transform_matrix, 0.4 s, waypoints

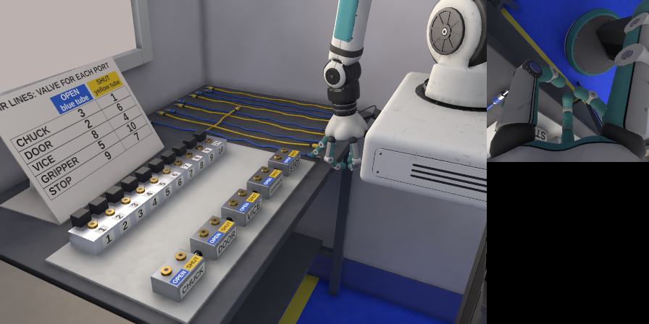R 287 -253 889, -17 0 -98, -1 100 0, 21, tips 0 -19 132, 111 -36 131, 11 14 133, -11 14 133, -110 -36 132. Base. Camera 56 757 1442, 42 -77 -47, -88 -47 -1
matrix: -0.985 -0.007 -0.173 0.287 -0.006 1.000 -0.004 -0.253 0.173 -0.003 -0.985 0.889; gripper: 0.021; thumb: 0.000 -0.019 0.132; index: 0.111 -0.036 0.131; middle: 0.011 0.014 0.133; ring: -0.011 0.014 0.133; little: -0.110 -0.036 0.132
base: 0.000 0.000 0.000

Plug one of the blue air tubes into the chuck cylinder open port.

matrix: -0.985 -0.006 -0.172 0.288 -0.006 1.000 -0.001 -0.267 0.172 0.000 -0.985 0.880; index: 0.114 -0.037 0.128; little: -0.114 -0.037 0.128
